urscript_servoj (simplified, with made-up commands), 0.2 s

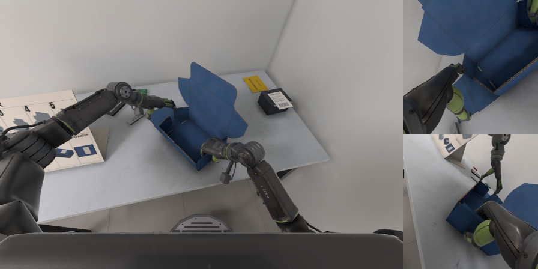R joints 2 13 -25 117 -148 67 157, 384 -22 834, 12 16 -98, 58 79 20, 13, tips 14 28 123, 21 56 126, 2 55 124, -13 53 117, -26 52 108. L joints 60 41 -69 73 87 -52 -32, 573 195 864, 0 1 -100, -59 81 1, 96, tips -13 -3 119, 21 -126 110, 4 -126 111, -15 -125 111, -29 -118 91. Torso joints 460. Base. Head 0 55. Camera 94 2 1418, 57 0 -82, 0 -100 0
right: servoj([0.0358, 0.2302, -0.4377, 2.0471, -2.5811, 1.1771, 2.7479])
right: rq_move(221)
right: set_thumb([0.014, 0.028, 0.123])
right: set_index([0.021, 0.056, 0.126])
right: set_middle([0.002, 0.055, 0.124])
right: set_ring([-0.013, 0.053, 0.117])
right: set_little([-0.026, 0.052, 0.108])
left: servoj([1.0438, 0.7131, -1.1995, 1.2827, 1.5109, -0.9000, -0.5505])
left: rq_move(0)
left: set_thumb([-0.013, -0.003, 0.119])
left: set_index([0.021, -0.126, 0.110])
left: set_middle([0.004, -0.126, 0.111])
left: set_ring([-0.015, -0.125, 0.111])
left: set_little([-0.029, -0.118, 0.091])
set_torso([0.460])
set_base([0.000, 0.000, 0.0000])
set_head([0.0003, 0.9615])

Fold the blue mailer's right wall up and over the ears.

right: servoj([0.0291, 0.2300, -0.4378, 2.0506, -2.5825, 1.1716, 2.7472])
right: rq_move(222)
right: set_thumb([0.014, 0.028, 0.122])
right: set_index([0.021, 0.055, 0.125])
right: set_middle([0.002, 0.054, 0.124])
right: set_ring([-0.013, 0.052, 0.118])
right: set_little([-0.026, 0.053, 0.108])
left: servoj([1.0509, 0.7057, -1.2111, 1.2783, 1.5005, -0.9165, -0.5409])
left: set_thumb([-0.013, -0.002, 0.119])
left: set_index([0.021, -0.124, 0.111])
left: set_ring([-0.015, -0.124, 0.111])
left: set_little([-0.029, -0.119, 0.090])
set_base([0.000, 0.000, -0.0001])
